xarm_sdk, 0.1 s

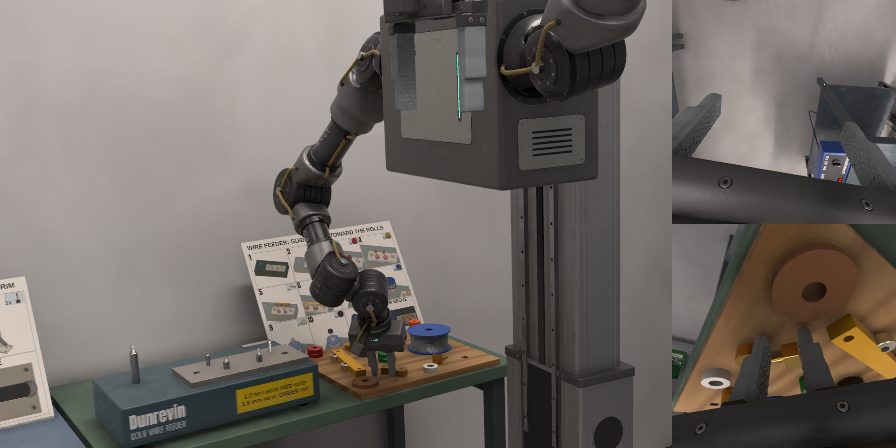R 41 -402 792, -27 -33 -91, 78 -63 0, 26. L 411 481 1386, 0 0 -100, 0 100 0, 110. Base. Camera 849 1226 1417, -40 -90 -17, -91 41 -5
right.set_servo_cartesian([40.9, -401.7, 791.9, -179.8, 25.2, 51.2])
right.set_gripper_position(201)
left.set_servo_cartesian([410.6, 481.4, 1386.1, 180.0, 0.0, -180.0])
left.set_gripper_position(850)
base.move(0.0, 0.0, 0.0)

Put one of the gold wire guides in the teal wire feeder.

right.set_servo_cartesian([40.9, -401.8, 792.0, -179.9, 25.2, 51.2])
left.set_servo_cartesian([410.7, 481.5, 1386.1, 180.0, 0.0, -180.0])
